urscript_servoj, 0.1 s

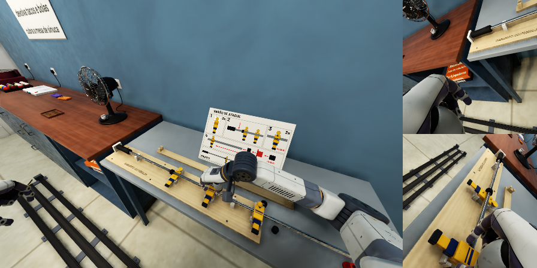R joints 43 45 -53 125 55 -71 10, 451 -91 63, 4 -2 -100, 57 82 0, 21, tips 15 21 125, 15 70 126, 6 45 63, -10 43 56, -22 42 51. L joints -22 61 48 122 70 -86 9, 401 486 174, 0 0 -100, -100 0 0, 32, tips 15 -14 124, 15 -79 125, 6 -43 74, -10 -41 66, -21 -39 60. Torso joints 706. Base. Camera 137 -12 575, 81 -11 -57, -13 -99 0
servoj([0.7581, 0.7813, -0.9249, 2.1798, 0.9632, -1.2435, 0.1699]) # right
rq_move(198) # right
set_thumb([0.015, 0.021, 0.125]) # right
set_index([0.015, 0.070, 0.126]) # right
set_middle([0.006, 0.045, 0.063]) # right
set_ring([-0.010, 0.043, 0.056]) # right
set_little([-0.022, 0.042, 0.051]) # right
servoj([-0.3810, 1.0652, 0.8412, 2.1227, 1.2253, -1.5080, 0.1536]) # left
rq_move(169) # left
set_thumb([0.015, -0.014, 0.124]) # left
set_index([0.015, -0.079, 0.125]) # left
set_middle([0.006, -0.043, 0.074]) # left
set_ring([-0.010, -0.041, 0.066]) # left
set_little([-0.021, -0.039, 0.060]) # left
set_torso([0.706])
set_base([0.000, 0.000, 0.0000])

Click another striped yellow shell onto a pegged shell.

servoj([0.7919, 0.7859, -0.9046, 2.1997, 1.0049, -1.2799, 0.1789]) # right
rq_move(166) # right
set_thumb([0.015, 0.014, 0.125]) # right
set_index([0.015, 0.079, 0.126]) # right
set_middle([0.006, 0.043, 0.069]) # right
set_ring([-0.010, 0.041, 0.060]) # right
set_little([-0.022, 0.040, 0.054]) # right
rq_move(170) # left
set_middle([0.006, -0.043, 0.073]) # left
set_base([0.000, 0.000, -0.0002])
